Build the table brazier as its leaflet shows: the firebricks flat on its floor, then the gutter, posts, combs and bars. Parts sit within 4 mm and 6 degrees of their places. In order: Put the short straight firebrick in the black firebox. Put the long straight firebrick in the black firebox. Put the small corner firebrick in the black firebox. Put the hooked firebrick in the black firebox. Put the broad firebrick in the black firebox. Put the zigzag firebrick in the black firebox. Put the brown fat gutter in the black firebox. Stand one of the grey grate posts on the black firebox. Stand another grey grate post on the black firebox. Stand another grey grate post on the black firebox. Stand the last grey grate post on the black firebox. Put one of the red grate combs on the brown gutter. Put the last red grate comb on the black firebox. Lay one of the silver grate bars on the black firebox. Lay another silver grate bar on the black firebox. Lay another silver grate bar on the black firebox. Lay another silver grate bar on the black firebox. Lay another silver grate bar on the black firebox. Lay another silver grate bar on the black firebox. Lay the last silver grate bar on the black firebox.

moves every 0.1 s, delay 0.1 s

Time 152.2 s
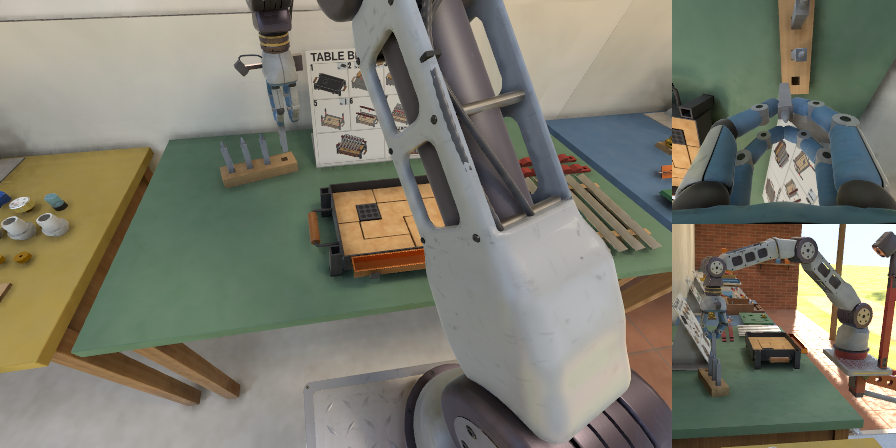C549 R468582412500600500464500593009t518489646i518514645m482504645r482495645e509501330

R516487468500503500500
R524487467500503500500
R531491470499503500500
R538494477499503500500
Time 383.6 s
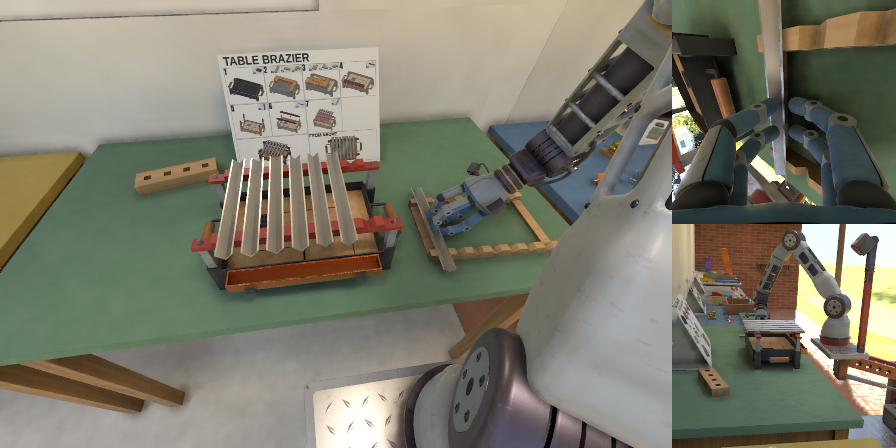C549 R559617356432573494573568506010t518487647i518513647m482513646r482487646e578490318

hold
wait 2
Rt500503500i500496500m500497500r500503500
Rt500505500i500495500m500495500r500504500
Rt500505500i500494500r500504500
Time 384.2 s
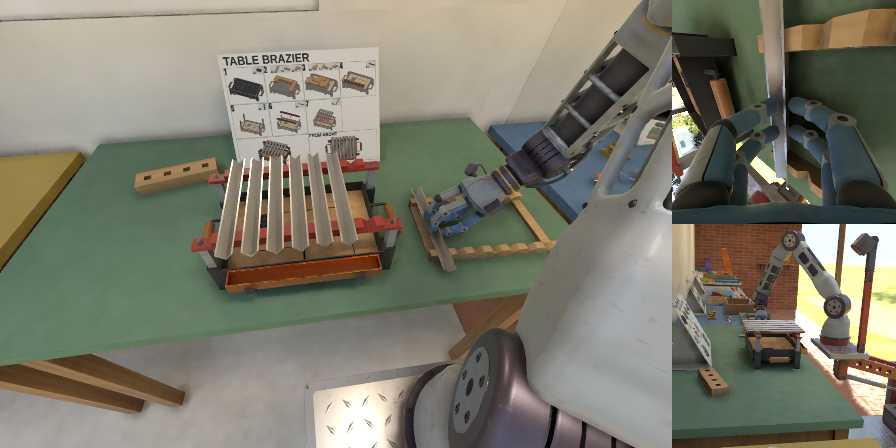C549 R558618356432573494573568506009t518487647i518512647m482513646r482487646e577490318

Rt500505500i500494500m500495500r500504500
Rt500505500i500498499m500495500r500504500
Rt500501500i500499499m500499500r500504500
Rt500503499i500494498m500496498r500502499
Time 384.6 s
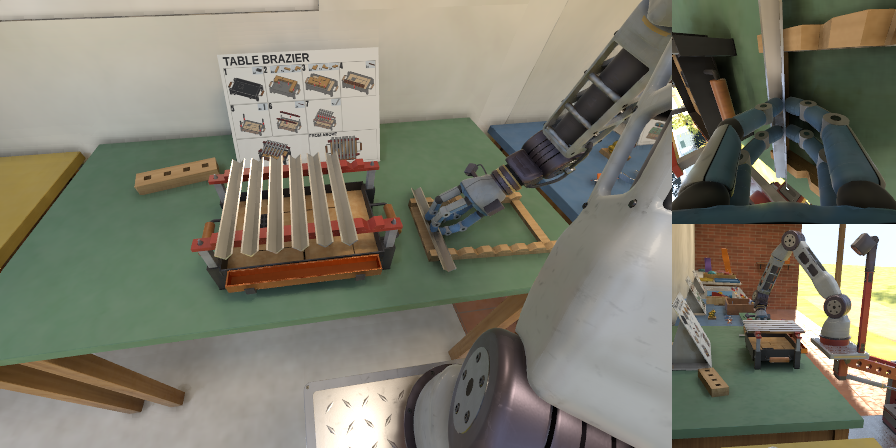C549 R558618356432573494573568506000t518493647i518508647m482508647r482492647e577490318

Rt500508496i500486494m500488494r500509495
Rt500513493i500480490m500481490r500515491
Rt500514493i500478489m500480490r500518491
Ri500479489r500517492
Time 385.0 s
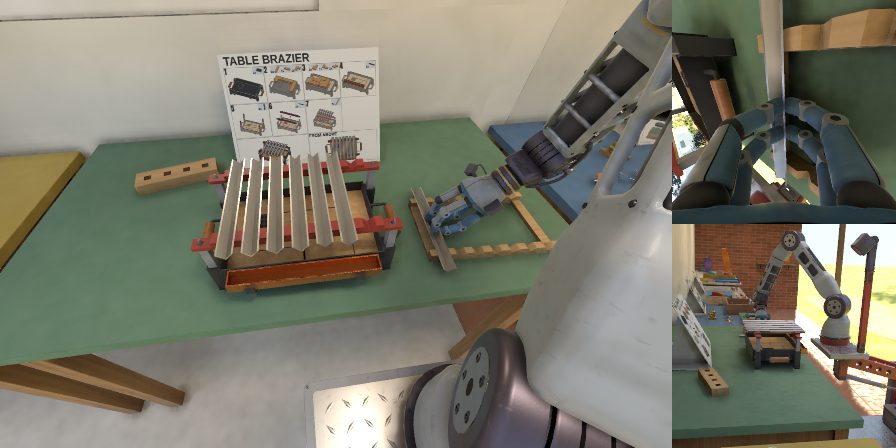C549 R558618356432573494573568506000t518494646i518506647m482506646r482494645e577490318

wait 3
R500498500
R500496500
R501494500
R501492500
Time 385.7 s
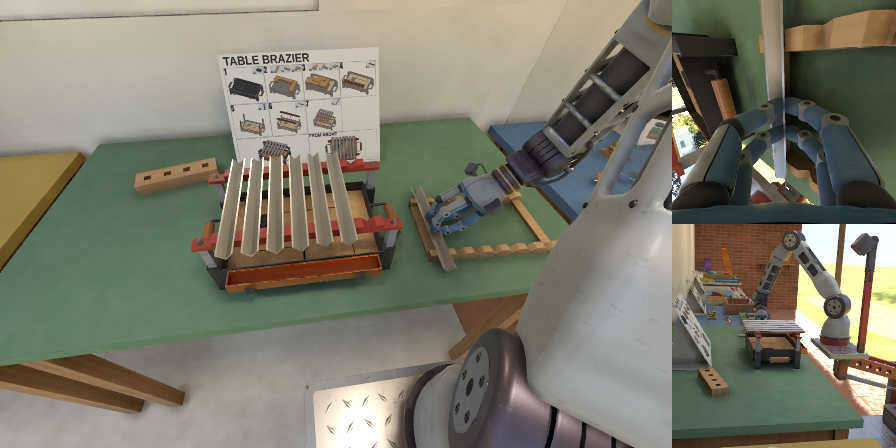C549 R558617356432573494573568506000t518494646i518506647m482506646r482494646e577489318

R501490499
R501487499
R499484500
R498482501
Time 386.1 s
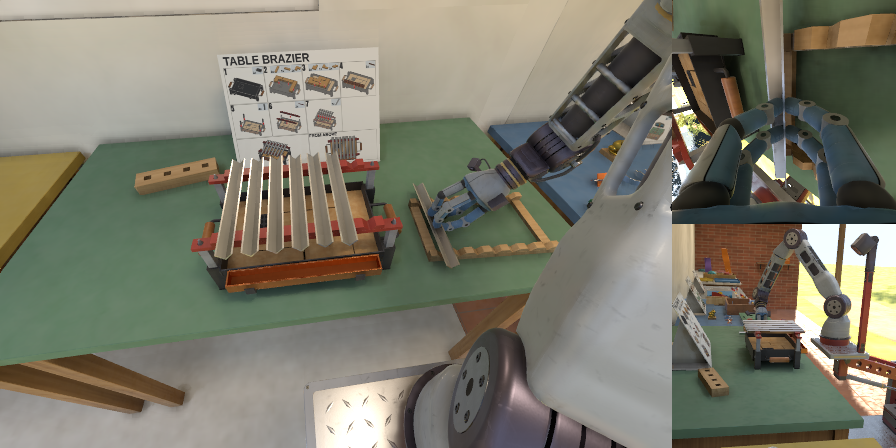C549 R558613356432573494573568506000t518494646i518506647m482506646r482494646e576487315

R497481501
R496480500
R495477500
R494476500
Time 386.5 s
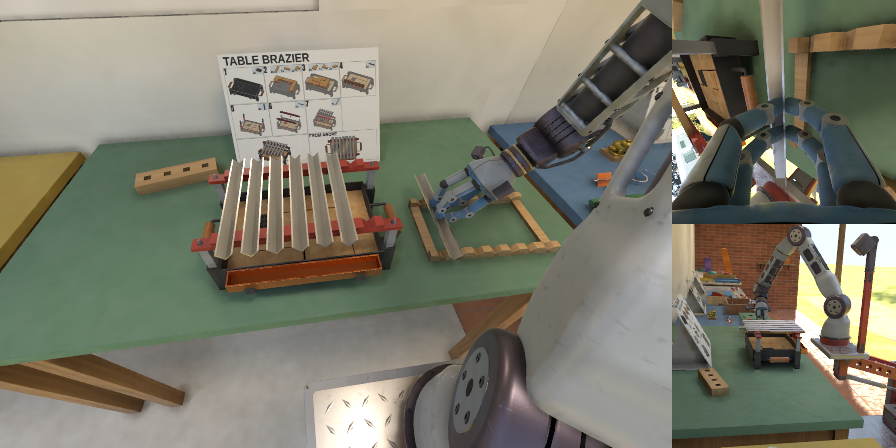C549 R557605356432573494573568506000t518494646i518506647m482506646r482494646e573483310

R493474499500499501500
R491472498
R488471498500499501500
R485472498
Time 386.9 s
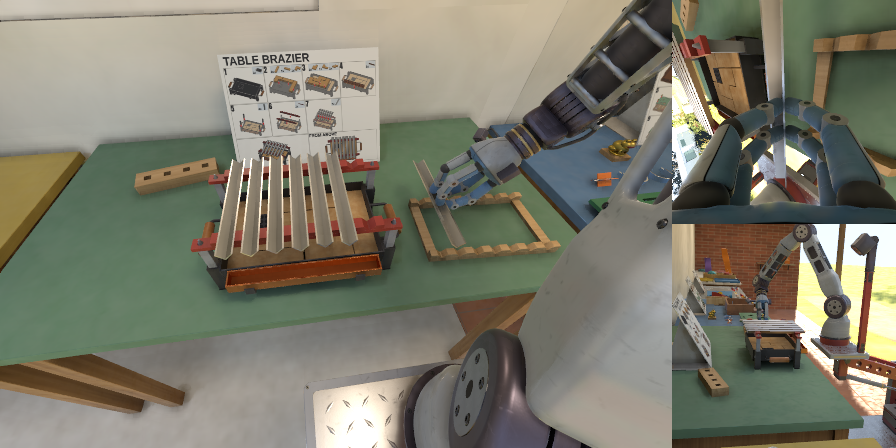C549 R554594356432573494573568507000t518494646i518506647m482506646r482494646e568478304

R483474497500499502500
R482475496500499502500
R478479497499498501500
R473483498500498501500
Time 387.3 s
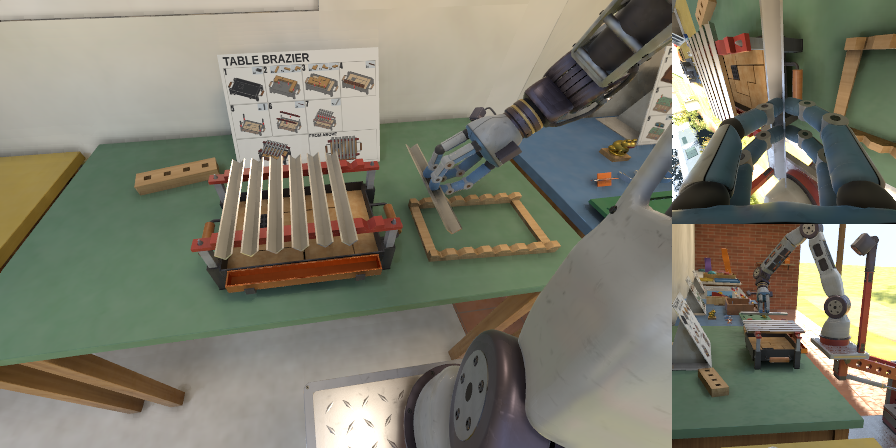C549 R547583355431572493572569508000t518494646i518506647m482506646r482494646e562473296

R471488498500499502500
R471491497
R471496497500499501500
R470500497500499501500
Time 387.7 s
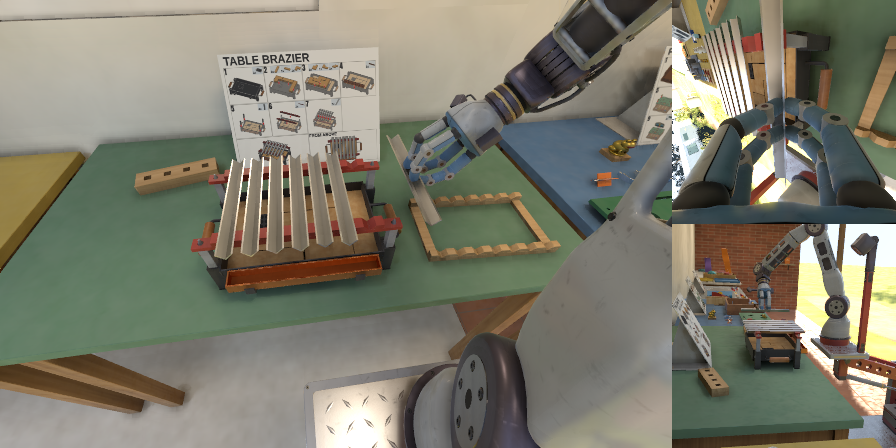C549 R535577353430571491571570509000t518494646i518506647m482506646r482494646e556470291

R471504498
R473505498
R476506498500499501500
R480506499
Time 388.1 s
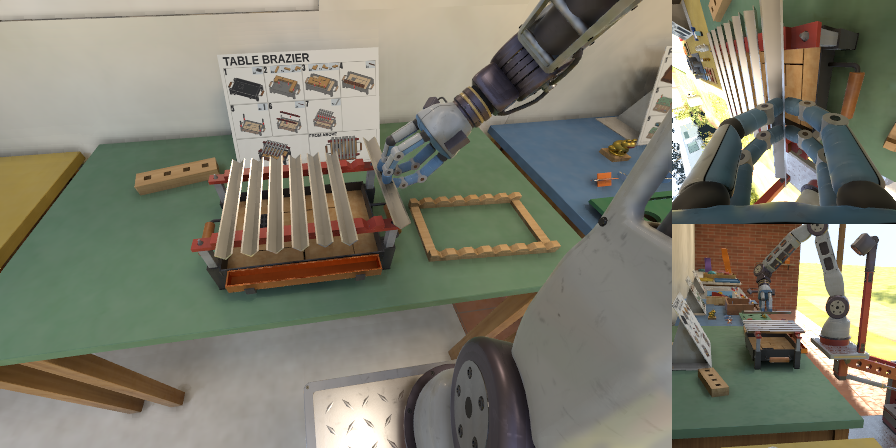C549 R523578352430571491570571509000t518494646i518506647m482506646r482494646e551470290

R485506499
R489505498
R493504498
R496502499
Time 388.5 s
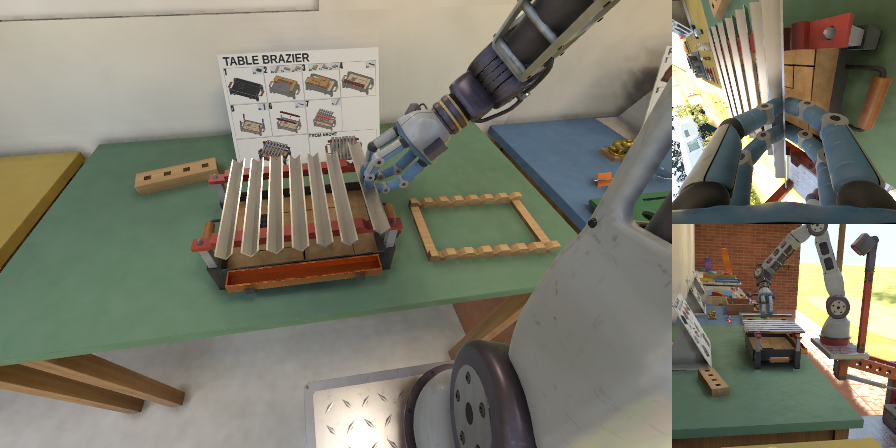C549 R516581352430570490570571510000t518494646i518506647m482506646r482494646e549470292

R498501500t500514492i500480490r500517491
hold
hold
hold
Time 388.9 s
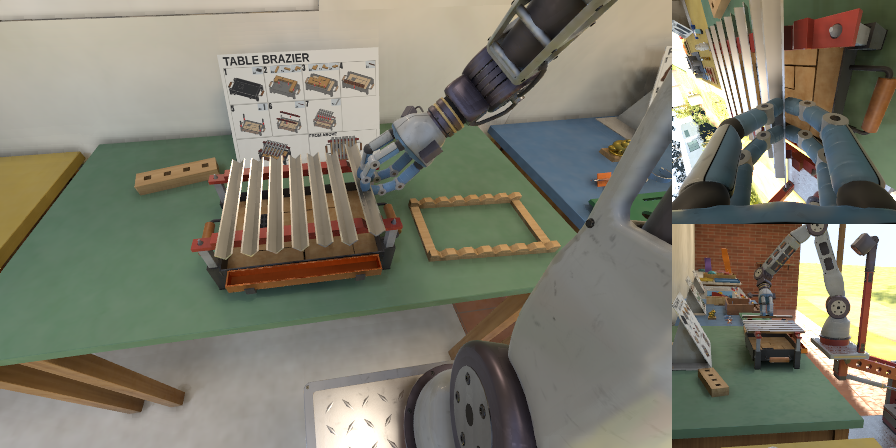C549 R514582352429570490570571510000t518494646i518507647m482506646r482494646e549470292

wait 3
R499500500
R498502499
R498504499500500499500
R498505499
R498505499
